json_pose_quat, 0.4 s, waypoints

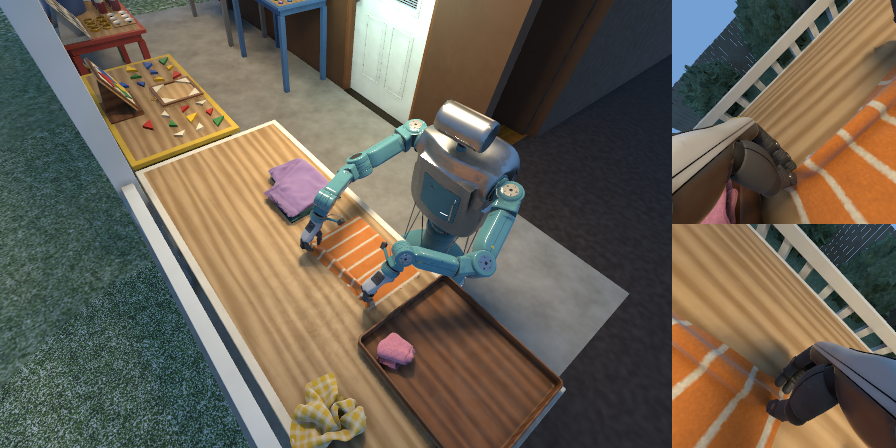R 732 -142 830, -22 0 -98, 98 -1 -22, 20, tips 15 29 125, 21 65 125, 4 65 126. L 711 166 847, -1 0 -100, -100 2 1, 0, tips 13 -37 124, 20 -50 125, 5 -51 125. Base. Camera 1207 539 1970, -41 -48 -77, -79 61 4
{"right": {"position": [0.732, -0.142, 0.830], "rotation": [0.077, -0.707, -0.699, 0.077], "gripper": 0.020, "thumb": [0.015, 0.029, 0.125], "index": [0.021, 0.065, 0.125], "middle": [0.004, 0.065, 0.126]}, "left": {"position": [0.711, 0.166, 0.847], "rotation": [0.002, 0.702, -0.712, -0.003], "gripper": 0.000, "thumb": [0.013, -0.037, 0.124], "index": [0.020, -0.050, 0.125], "middle": [0.005, -0.051, 0.125]}, "base": [0.000, 0.000, 0.000]}

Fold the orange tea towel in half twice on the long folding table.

{"right": {"position": [0.733, -0.141, 0.825], "rotation": [0.075, -0.707, -0.699, 0.077]}, "left": {"thumb": [0.018, -0.063, 0.112], "index": [0.019, -0.032, 0.117], "middle": [0.005, -0.042, 0.120]}}
